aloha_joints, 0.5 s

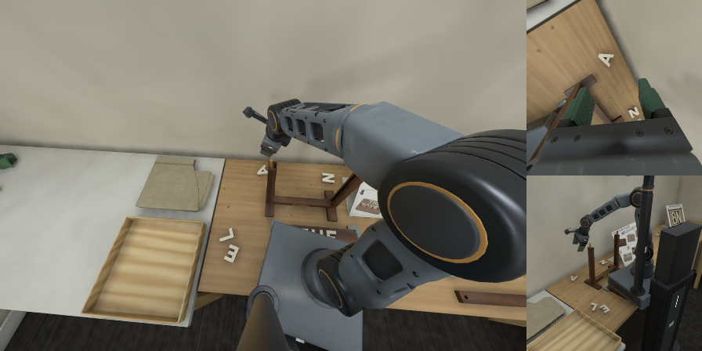R joints -39 4 119 0 33 -45, 394 275 1030, 30 25 -92, 95 -13 28, 70. Torso joints 486. Base. Head 17 60. Camera 4 185 1497, 48 14 -87, 28 -96 0
[-0.688, 0.075, 2.085, 0.003, 0.580, -0.793, 0.75, 0.486, 0.000, 0.000, 0.000, 0.288, 1.048]

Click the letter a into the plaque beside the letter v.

[-0.702, 0.502, 1.904, -0.001, 0.566, -0.421, 0.75, 0.486, 0.000, 0.000, 0.000, 0.287, 1.047]
